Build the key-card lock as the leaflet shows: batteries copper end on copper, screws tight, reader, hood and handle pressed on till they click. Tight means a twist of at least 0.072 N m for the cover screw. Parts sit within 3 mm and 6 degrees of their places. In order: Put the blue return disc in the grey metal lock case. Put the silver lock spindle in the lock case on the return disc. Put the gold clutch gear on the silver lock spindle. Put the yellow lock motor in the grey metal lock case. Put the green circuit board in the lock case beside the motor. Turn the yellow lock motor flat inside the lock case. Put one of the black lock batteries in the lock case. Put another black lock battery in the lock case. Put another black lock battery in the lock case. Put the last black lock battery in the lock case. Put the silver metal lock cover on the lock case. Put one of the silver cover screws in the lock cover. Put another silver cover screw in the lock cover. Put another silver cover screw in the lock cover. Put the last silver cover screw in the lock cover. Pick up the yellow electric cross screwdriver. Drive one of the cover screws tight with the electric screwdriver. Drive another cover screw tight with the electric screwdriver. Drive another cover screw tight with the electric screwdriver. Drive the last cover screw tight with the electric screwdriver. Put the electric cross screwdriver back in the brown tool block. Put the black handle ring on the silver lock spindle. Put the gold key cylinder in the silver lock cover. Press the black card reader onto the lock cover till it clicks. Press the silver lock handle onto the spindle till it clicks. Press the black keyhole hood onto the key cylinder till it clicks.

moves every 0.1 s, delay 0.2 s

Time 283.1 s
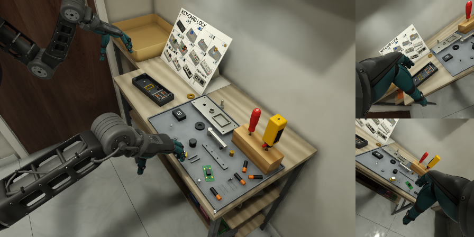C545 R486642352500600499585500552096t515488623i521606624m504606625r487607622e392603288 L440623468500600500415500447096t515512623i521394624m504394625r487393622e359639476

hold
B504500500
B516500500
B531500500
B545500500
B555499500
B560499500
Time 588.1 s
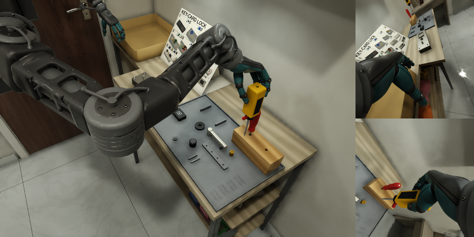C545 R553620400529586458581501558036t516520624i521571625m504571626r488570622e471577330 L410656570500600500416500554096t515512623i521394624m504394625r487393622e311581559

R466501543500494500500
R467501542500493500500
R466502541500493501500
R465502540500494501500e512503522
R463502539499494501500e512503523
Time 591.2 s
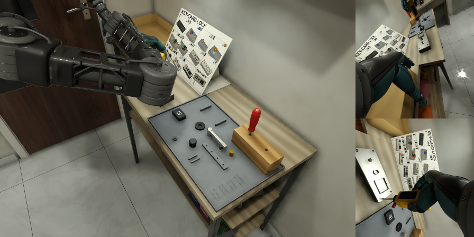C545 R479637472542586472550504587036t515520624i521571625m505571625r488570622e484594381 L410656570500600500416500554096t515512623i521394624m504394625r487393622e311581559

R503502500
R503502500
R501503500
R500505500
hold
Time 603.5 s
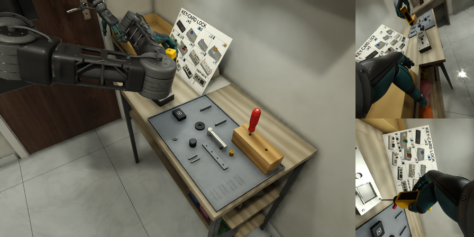C545 R490639482545585473550501587036t512519624i521569625m504571625r488571622e484593387 L410656570500600500416500554096t515512623i521394624m504394625r487393622e311581559

hold
hold
hold
hold
hold
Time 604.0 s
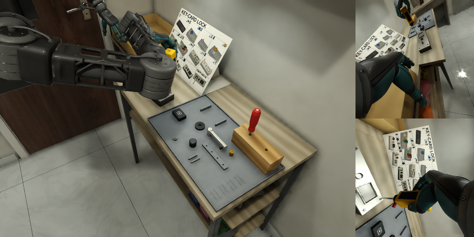C545 R490639482545585473550501587036t514519624i520570625m504570625r488570621e484593387 L410656571500600500416500554096t515512623i521394624m504394625r487393622e311581559

R499505498
hold
hold
R499505499t506536488m501490497
hold
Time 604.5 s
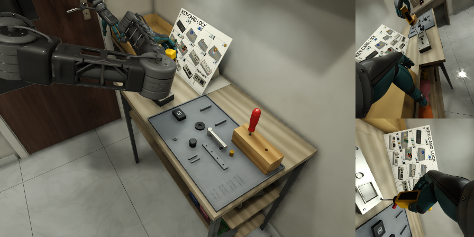C545 R490639482545585473550501587036t513519624i520570625m504570625r487571621e484593387 L410656571500600500416500554096t515512623i521394624m504394625r487393622e311581559

hold
hold
hold
hold
hold
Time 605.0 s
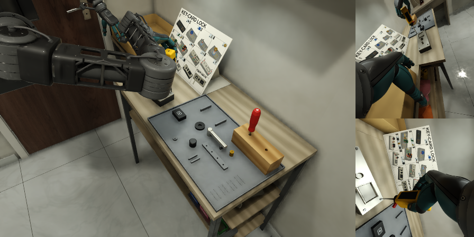C545 R490639482545585473550501587036t515519624i520570625m504570625r488570621e484593387 L410656571500600500416500554096t515512623i521394624m504394625r487393622e311581559

hold
R500505499
hold
R499506498
hold
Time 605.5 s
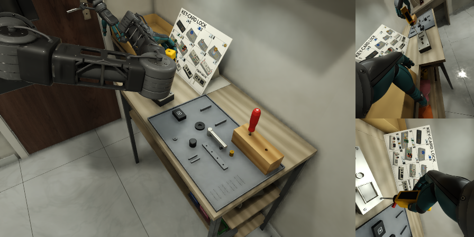C545 R490639482545585473550501587036t515519624i520570625m504570625r488570621e484593387 L410656571500600500416500554096t515512623i521394624m504394625r487393622e311581559

hold
hold
hold
hold
hold
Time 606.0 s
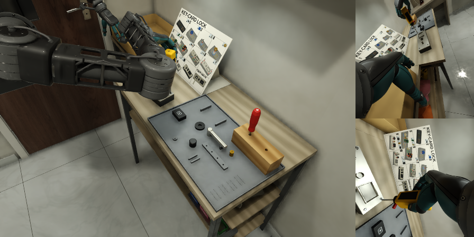C545 R490640482545585473550502587036t514519624i520570625m504570625r488571621e484593387 L410656570500600500416500554096t515512623i521394624m504394625r487393622e311581559

hold
hold
R499506498
hold
hold
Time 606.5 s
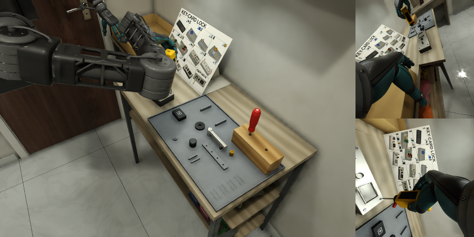C545 R490640482545585473550501587036t515519624i520570625m504570625r488570621e484593387 L410656571500600500416500554096t515512623i521394624m504394625r487393622e311581559

hold
hold
hold
hold
hold
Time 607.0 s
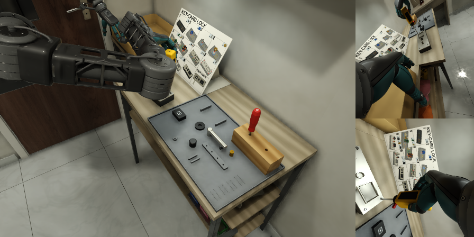C545 R490640482545585473550502587036t514519624i520570625m504570625r488571621e484593387 L410656571500600500416500554096t515512623i521394624m504394625r487393622e311581559

hold
hold
hold
hold
hold
